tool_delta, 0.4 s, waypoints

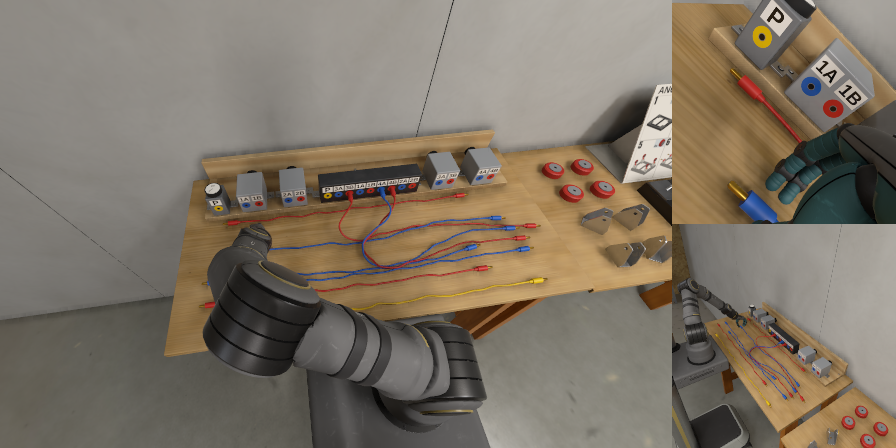R -205 680 401, -6 100 2, -14 -3 99, 23, tips 13 22 104, 20 57 105, 5 57 105. Base. Head -9 55. Camera 1553, 0 82 58, 100 0 0

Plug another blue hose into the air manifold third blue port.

R499500514500500499500t500500500i500500500m500499500 B501500500 E500500
